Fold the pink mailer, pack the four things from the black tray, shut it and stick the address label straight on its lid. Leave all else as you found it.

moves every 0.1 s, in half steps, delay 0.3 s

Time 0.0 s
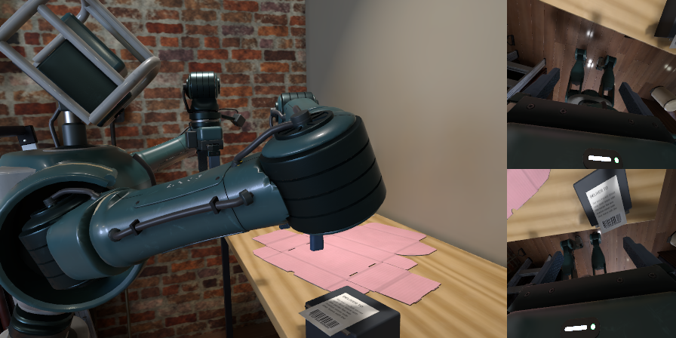C508 R513550396500600500533500406110e509509322 L469534442500600500533500406110e458510509

hold
R500496500 L500496500
R500482500e500482500 L500482500e500482500
R500466500e500464500 L500466500e500466500
R500454500e500456500 L500454500e500456500
R500450500e499456502 L500450500e501454498
R500452500e499456502 L500452500e501454498
R500458500e500458500 L500458500e500458500
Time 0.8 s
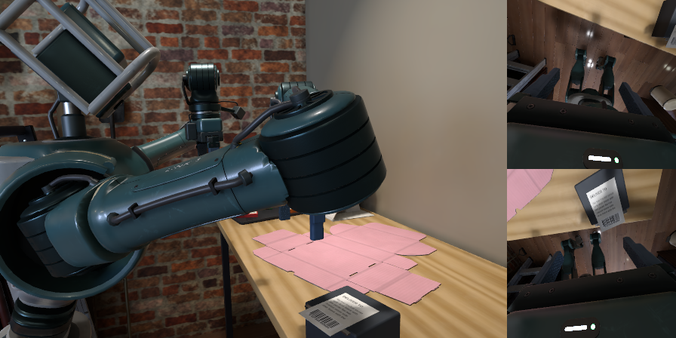C508 R513545396500600500533500406110e509505322 L469528442500600500533500406110e458506509

R500460500e500460500 L500460500e500460500
R500460500e500460500 L500460500e500460500
R500462500e500460500 L500464500e500462500
R500474500e501464498 L500474500e499466504
R500490500 Le499482502
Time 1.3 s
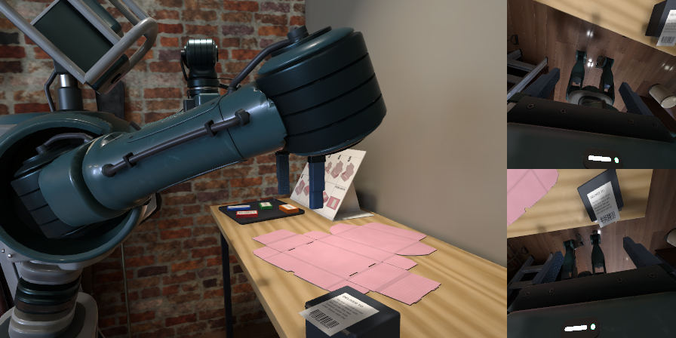C508 R513532396500600500533500406110e509493322 L469516442500600500533500406110e458494509

hold
hold
L500496500
hold
hold
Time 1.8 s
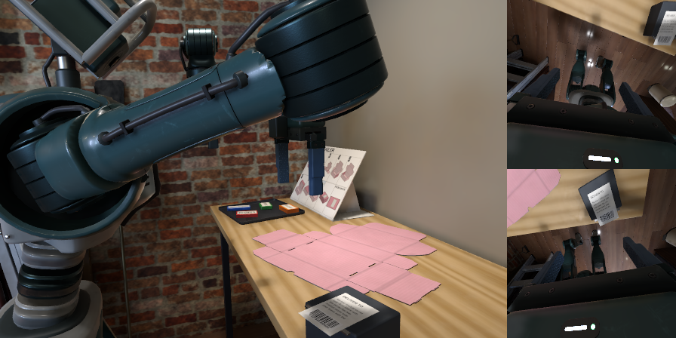C508 R513528396500600500533500406110e509487322 L469512442500600500533500406110e458487509

B505504502
B513510505
B522517507
B529522510
B535527512
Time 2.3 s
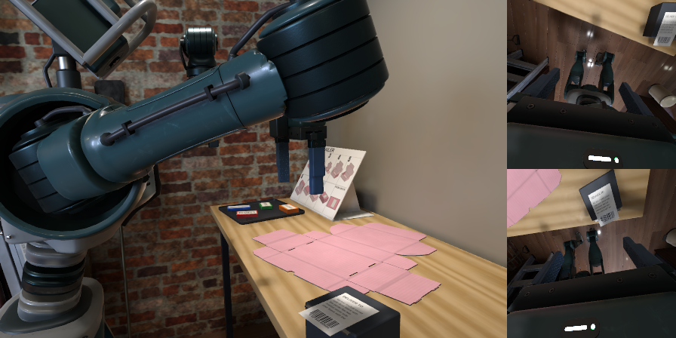C508 R514528397500600500534500406110e509487323 L470511443500600501534500406110e458487510

B540531514
B543534515
B544536516
B544535516
B543533515
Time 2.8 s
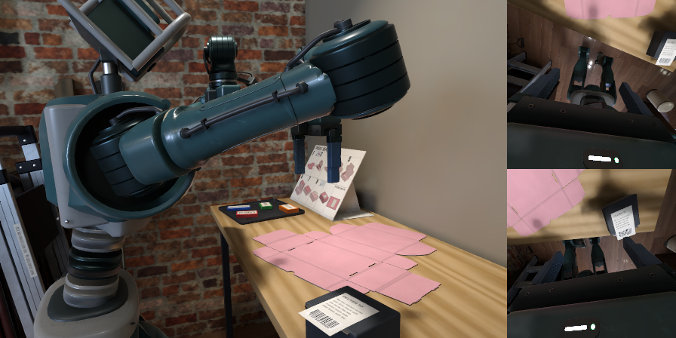C508 R526528422500600500538500407110e523487345 L480511465500600500538500407110e465487529

B538530513
B533526512
B527521510
B520516507
B512509504
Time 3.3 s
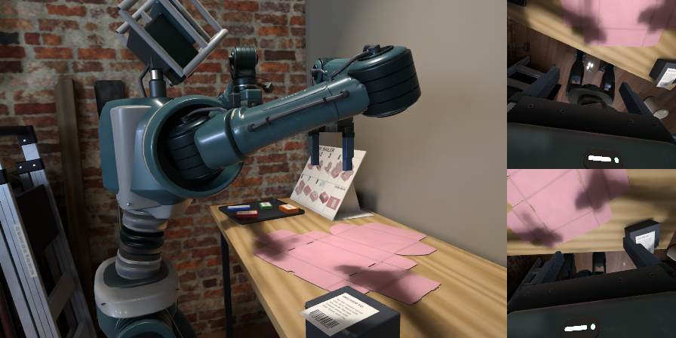C508 R541528454499600500543500410110e542487377 L492511495500600500543500410110e473487558

hold
hold
hold
hold
hold
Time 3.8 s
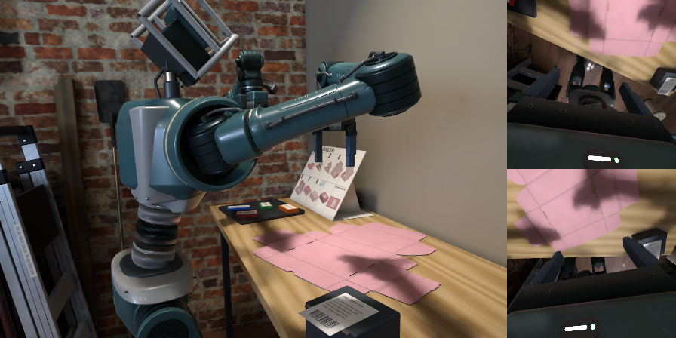C508 R545528464500600500545500410110e549487390 L495511504500600500545500411110e476487569

hold
hold
R513540466500496500460 L497554507500496500460e472500523
R525582432502490501460 L496610518498490499460e454514541
R527598424502488501460 L498628519498488499460e464542541
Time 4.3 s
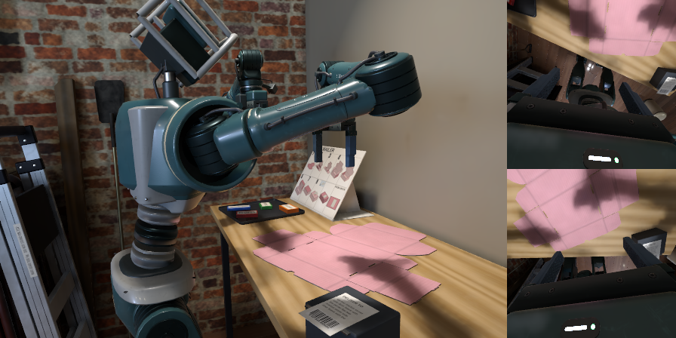C508 R544528464500600500545500410110e549487390 L495511504500600500545500410110e476487569

R521592433502490501460 L502620516498490499460e483562528
R520594430502490501460 L500624520498490499460e482570527
R519590427502490501460 L497624521498490499460
R521588428502490501460 L496628520498490499460
R522590435502490501460 L494632519499490497460
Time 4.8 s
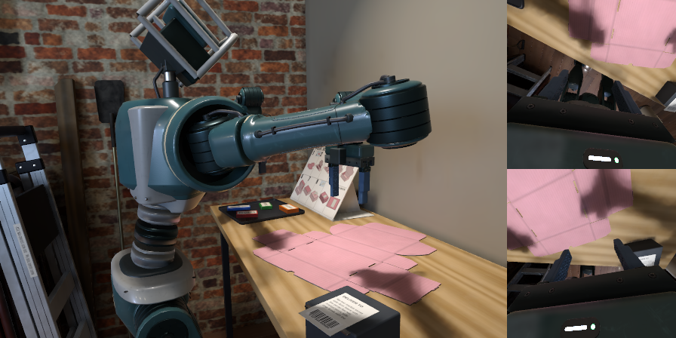C508 R550550447499600501552502415074e545498373 L495540508500600499552499415077e469495577

R520590450500492500460 L494618515499492497460
R517592466500494500460 L496604509498494499460
R510590482500496500466 L499594506498496499464
R503578493e506514507 L501580503
R499546497 L499548502
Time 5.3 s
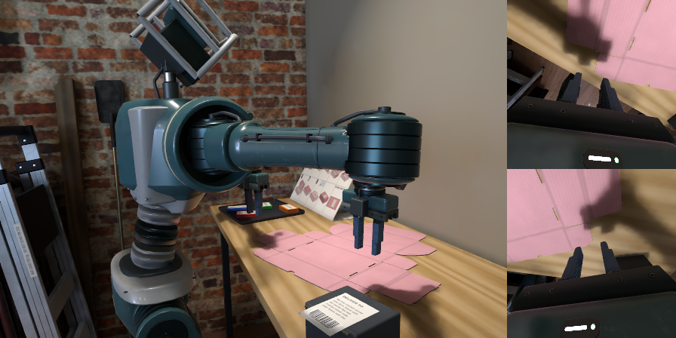C508 R556575430498600503559504420029e535509358 L493574513501600498559497420032e462516582

hold
L500500500
hold
hold
hold
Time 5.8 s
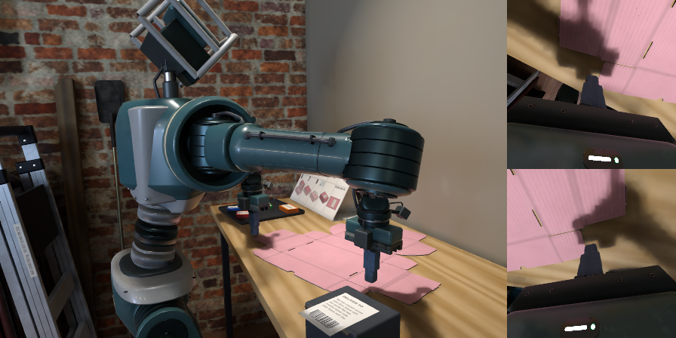C508 R556588429498600503560504420000e535512358 L493588513502600497560497420000e460525581

R497530501 L501528492
R495558502500502500500 L502554486500502500500
R495556502 L502552490
R496536505 L502534495
R494518508 L503516493
R492506509 L507504488
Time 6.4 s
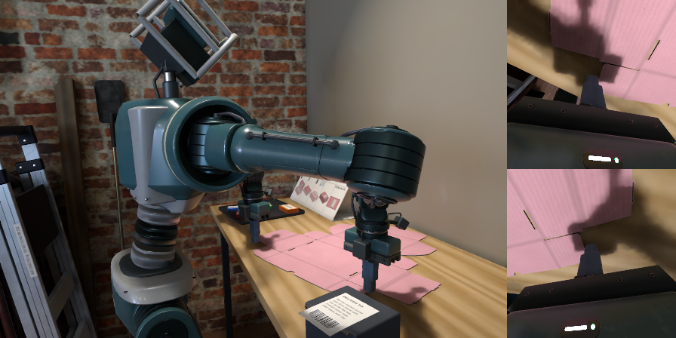C508 R556596429497600503560504420000e536514360 L494596511501600497560497420000e461528580

R491504511 L509500489
R491504511 L508500492
hold
R490502509 L507498494
R492498509 L505496493499500497500
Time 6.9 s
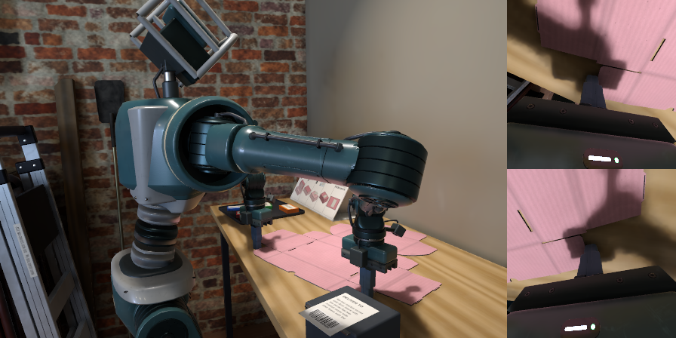C508 R555599430499600502559502420000e538516362 L495599509501600498560498420000e463531578

R492494508 L505492493
R492478509 L507478494
R490462513 L508466491
R484452521505500504500 L515454480495500496500
R483450523 L518452475
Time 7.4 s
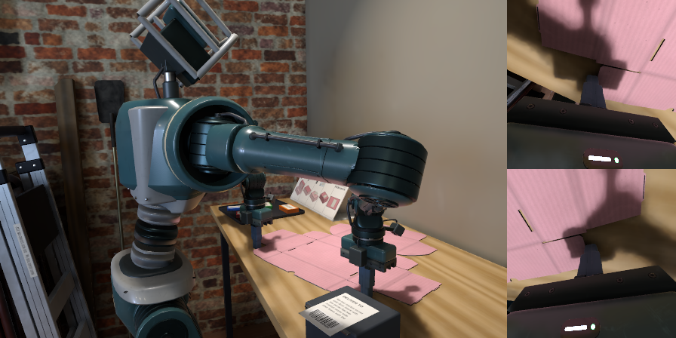C508 R554598430499600501559502420000e538516362 L495598509501600499560499420000e464531577

R497482501 L502482495
R516518474502498501500 L482518521498502499500
R516520474 L481520522
R506504492500500500500 L492506509500500500500
hold
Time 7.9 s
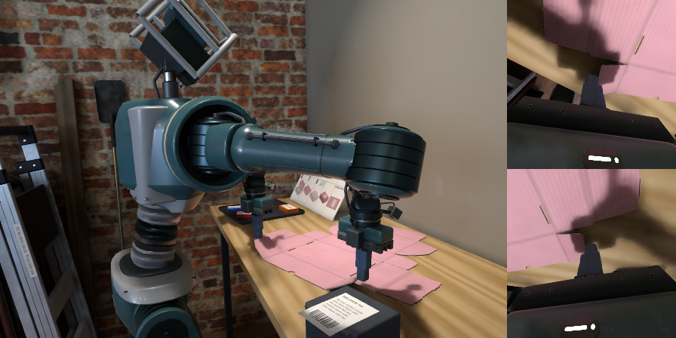C508 R554590431497600503559504420000e537513360 L496590508502600497560497420000e466527577

R502500501
R500504500 L500504500
R502522501 L500524500
R504538502e510502511 L502540501
R499528508e511502514 L507528494
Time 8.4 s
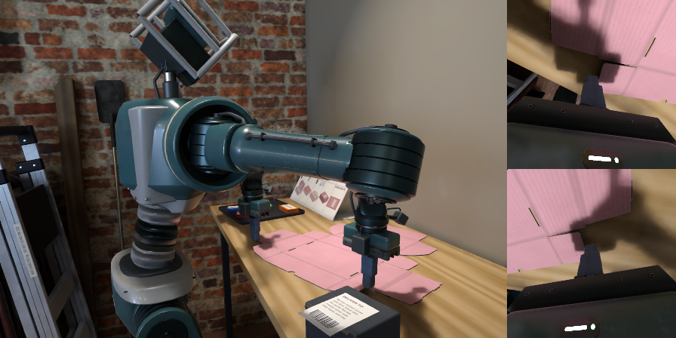C508 R555592429498600503560504420000e535514359 L494592510502600497560497420000e462528579

R493504516 L511504485
R486480518502498501500 L512478483499498497500
R486464518 L514458482
R480458526 L520452474
R474460534503500503500 L526456466496500498500
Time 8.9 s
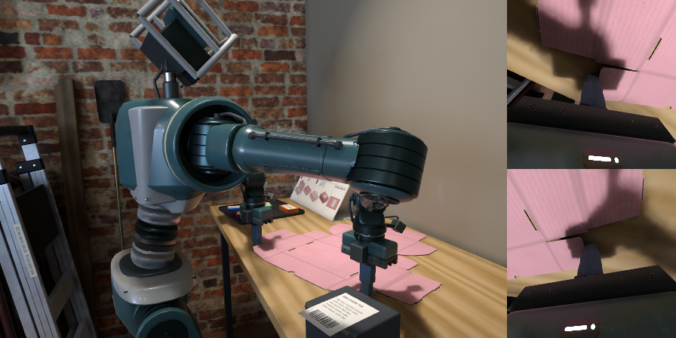C508 R555596431498600502560503420000e538515361 L495597509501600498560498420000e463531578

R465466544507500505500 L535464456493500495500
R460476552510500507500 L537472451491500492500
R460490552513500510500 L539486452487500490500
R461504548515500511500 L540498454485500489500
R465518546517500512500 L536512457483500488500
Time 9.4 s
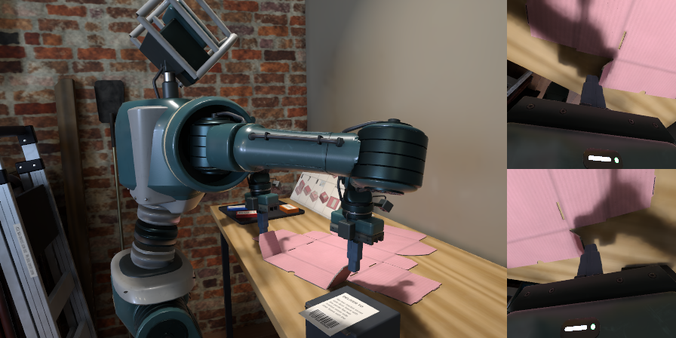C508 R548586439496600505560507420000e539513363 L501585501504600495560493420000e471527574

R470528544517500512500 L533524460483500488500
R477536533513500510500e509512515 L525534467487500490500
R481542524509500508500 L518542473491500492500
R486544516508500506500 L512546483492500494500
R492542509507500505500 L507544490493500495500
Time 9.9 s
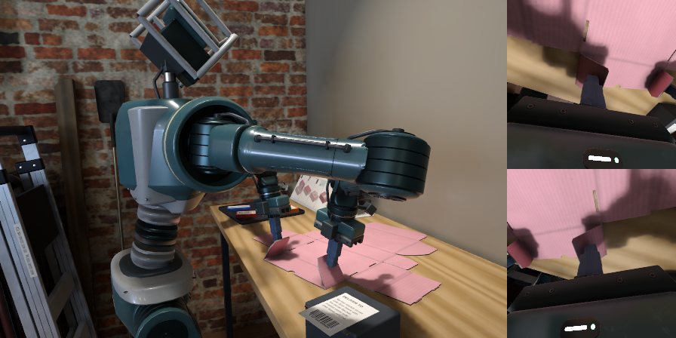C508 R539589451486597519559524422000e542516368 L511588489514597481559477422000e475532569

R496524505 L504526495
R500508500 L500506500
R504488495496500498500 L497484503503500503500
R510464487493500495500 L491460511506500507500
R520444474491500492500 L481446522510500507500
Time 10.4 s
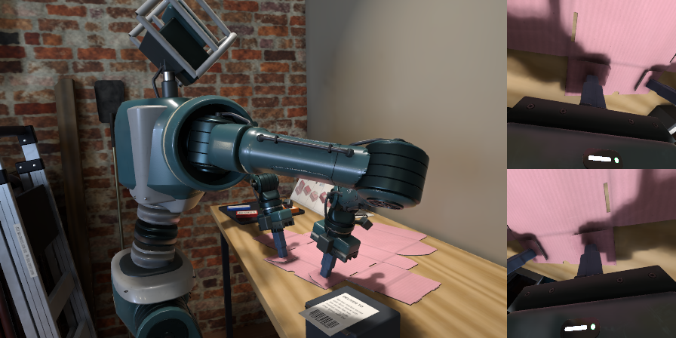C508 R537597454482595524558530424000e543519371 L513597485519595476557470424000e474538567

R532442462487500490500 L472448540513500510500
R563460456480500485500 L470460574520500515500
R593478458475500482500 L479474602524500519500
R610492489481500487500 L515490609518500514500
R607502525492500494500e533492554 L554504600508500506500
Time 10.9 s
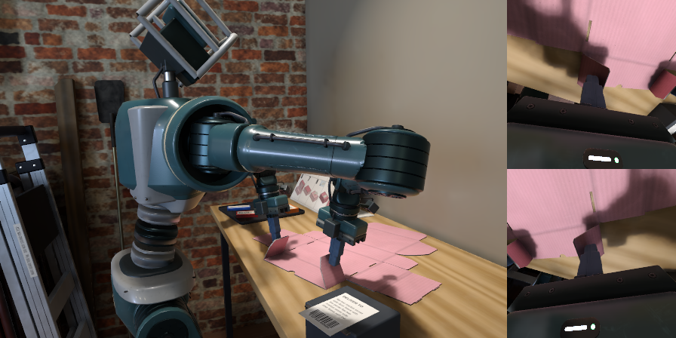C508 R542586448488598515559519422000e542515367 L508586492512598485559481422000e475531570

R607510540 L575510598
R606510542 L578512596503500503500
R603512539499500497500 L573512591
R609512541 L573510593
R608512543499500497500 L568508593503500499500
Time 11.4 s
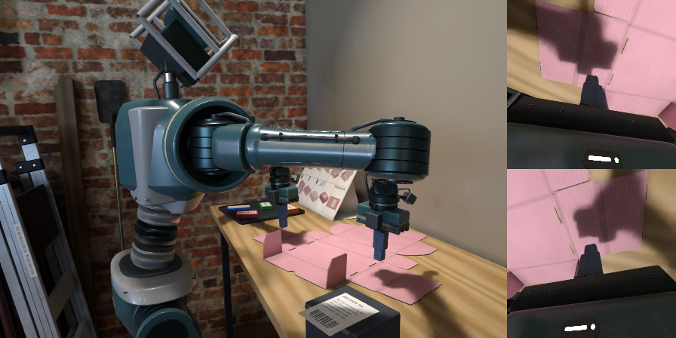C508 R571586450496600504560506420000e548512377 L519585521503600495560494420000e467524578

R602510541497500497500 L562508588
R563506526 L536504553
L512502516
hold
L499500497502500501500
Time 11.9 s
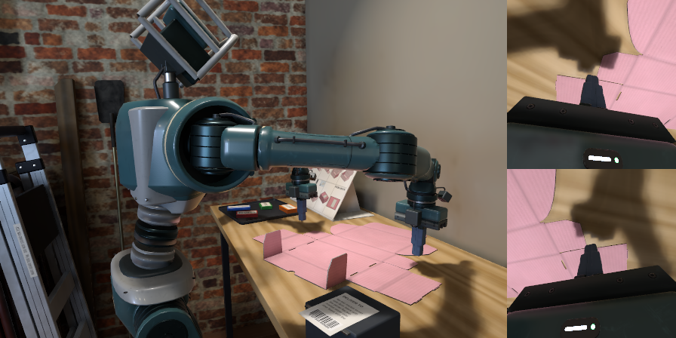C508 R599588461497600502560504420000e554516400 L537588545502600497560496420000e468523577

hold
hold
R500532504 L503530497
R501560507 L506558496500502500500
R501558507 L506558496
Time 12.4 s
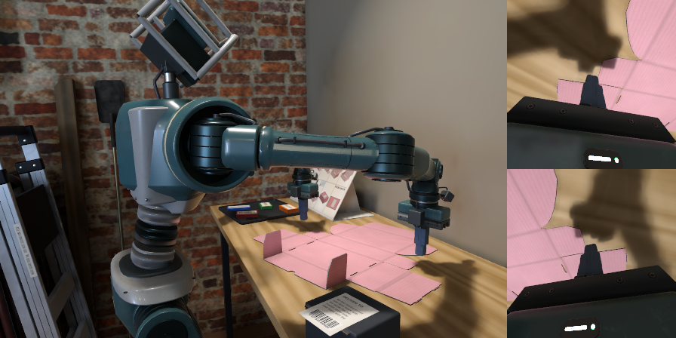C508 R600588461498600502560503420000e555517403 L537588545502600497560497420000e469523577

R500534504 L506536496
R496514505 L506518492
R493502510 L506506487
R491502511 L507502488
R492502509 L506502492
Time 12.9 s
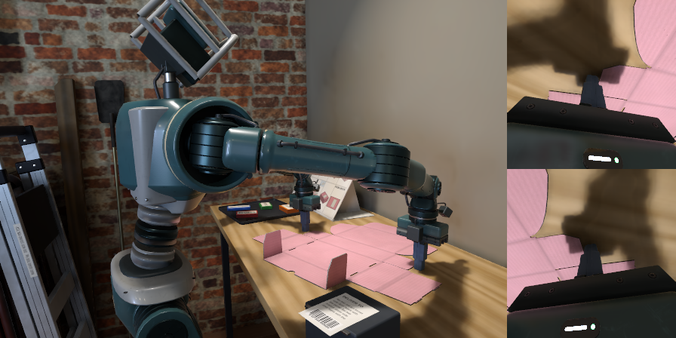C508 R600599462498600502560503420000e554522406 L539599544501600497559497420000e470528574

R494500508 L505502493
L503500493
R494496508 L503498493
R494490508 L503492493
R493480512503500503500 L504478491
R489468515 L507464488497500497500
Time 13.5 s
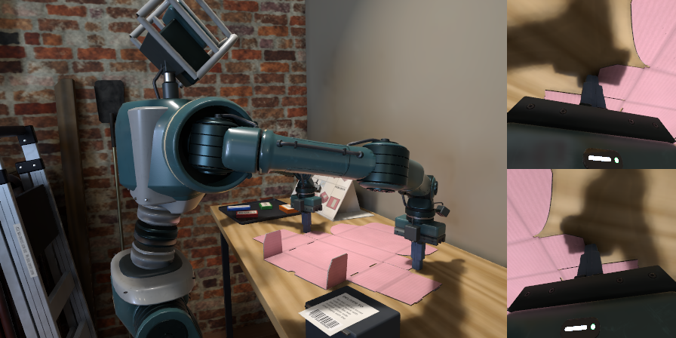C508 R599599463499600501560502420000e554522407 L539599543501600498560498420000e472528573

R483454523 L513452481
R480452526505500502500 L514448478
R496484505504500502500 L497482497
R516520479e501504498 L478518521
R519522478 L479524523500500500500
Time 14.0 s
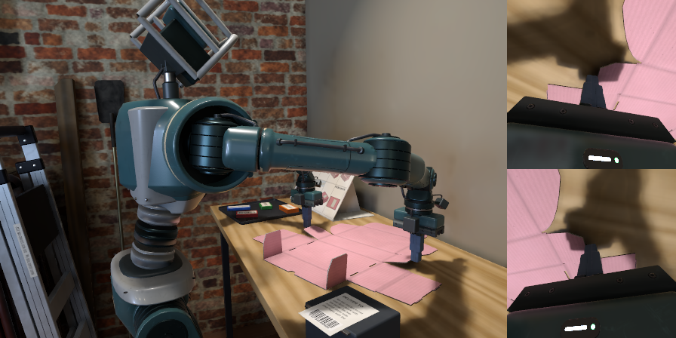C508 R598592464498600501559502420000e555519406 L540592542501600498560498420000e472525574

hold
hold
hold
R498524499 L497520501
R495544498500498500500 L496538498
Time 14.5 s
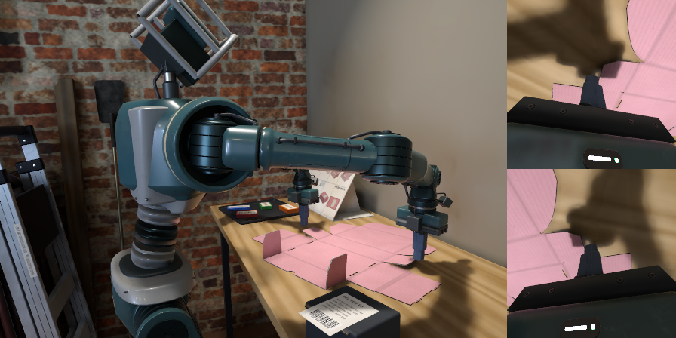C508 R600592463498600503559504420000e555518405 L537592544502600498560497420000e469525576

R489532504 L504530491
R488504512500500500500 L513504481
R486478516 L513478480498500499500
R485460520502500501500 L516460479
R478454530 L524454471
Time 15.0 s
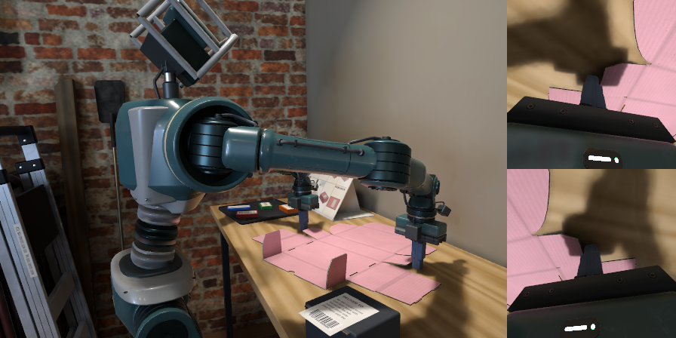C508 R598598463498600503560504420000e554521406 L538597543502600498560497420000e470528575

R475456537503500503500 L530458463497500497500
R468466547507500505500 L536468453493500495500
R465476555509500508500 L540482448490500493500
R462490551513500510500 L540490450487500490500
R459502548515500511500 L536500453485500489500
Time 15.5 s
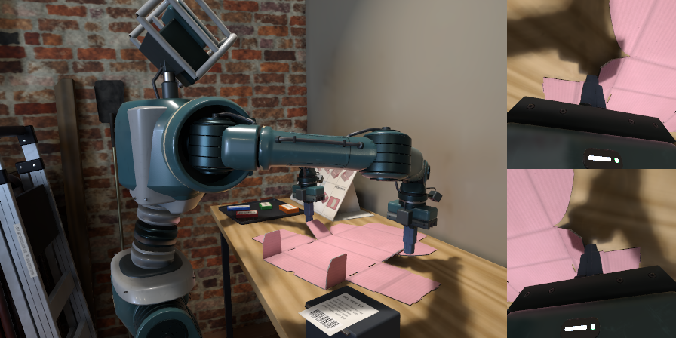C508 R594588468497600503560504420000e555516406 L542587538502600497560496420000e475524572

R464516543515500511500 L534514454483500488500
R471526542517500512500 L535528456484500486500
R477534533513500510500 L528538466487500490500
R481540524509500508500 L519542476490500493500
R486544516508500506500 L514544482493500495500
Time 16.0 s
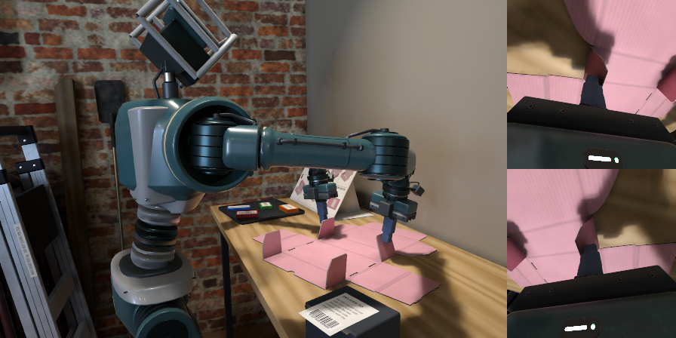C508 R584587481489598515559518421000e555518409 L552586524511598485559482421000e480526567

R492544509507500503500 L510542487495500496500
R496528505 L505526493497500497500
R500510500 L501510498
R502490496496500500500 L497492503501500503500
R507466488493500497500 L491468511506500507500
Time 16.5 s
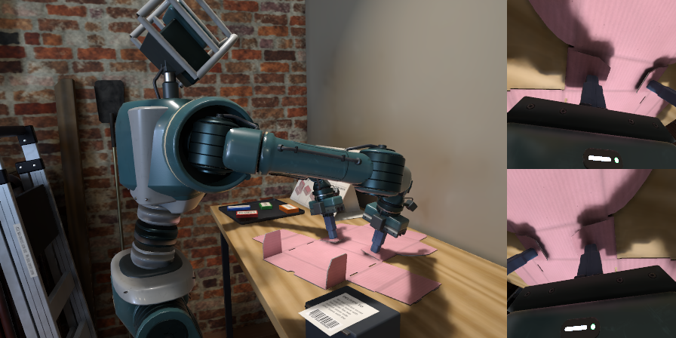C508 R580597487482595524557530424000e553526411 L557597518517596477557471423000e481533562

R519446476491500492500 L479448528510500507500
R527438464485500489500 L466438538514500508500
R529430458479504489500e506442492 L452430540520500515500
R523424458477512488500 L439424530522500520500
R494446473484532497500 L426448489512500516500
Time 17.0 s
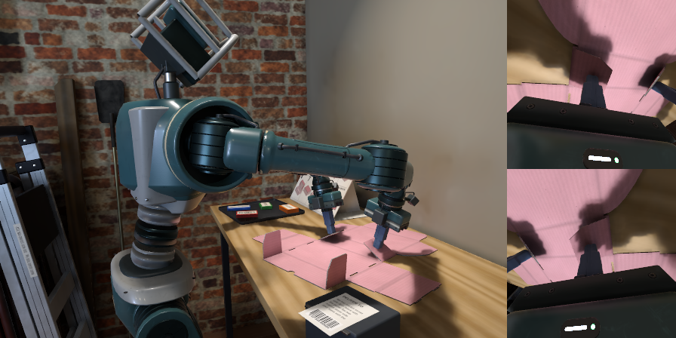C508 R582590485485597520558525422000e554522409 L555591520515597480558475422000e481530565

R464478493492552508500 L417480446503502512500
R448496503497560512500 L412496426499502513500
R443498506499562513500 L409498419499500513500e503498497
R444498504499560513500 L412498417498500510500
R445500502497562512500 L410498417498500510500
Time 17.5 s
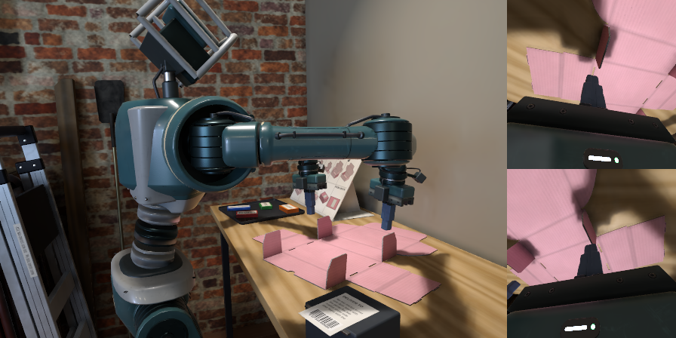C508 R582576477492599508539510408000e555511405 L538576521502600493560493420000e477520571

R446502503497562512500 L405500417497500512500
R448502503499562513500 L403498418497500512500
R447500505499562513500 L404506421497502512500
R447500505498562514500e497494481 L414516432498502510500
R450500504498562514500 L450514460
